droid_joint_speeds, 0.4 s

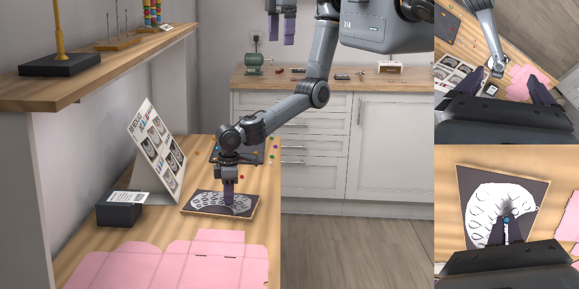R joints 11 -9 -19 67 26 -80 8, 465 -87 38, -1 0 -100, 21 98 0, 13. L joints 135 3 -100 113 -63 37 -155, 315 -57 539, 0 0 -100, 0 100 0, 94. Torso joints 616. Base. Camera 917 1258 709, -28 -90 -32, -95 30 -1

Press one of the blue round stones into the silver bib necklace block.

[0.01, 0.00, -0.01, 0.00, 0.00, -0.01, 0.00, 0.99, 0.00, 0.00, 0.00, 0.00, 0.00, 0.00, 0.00, 0.00, 0.001, 0.000, 0.000, 0.000]
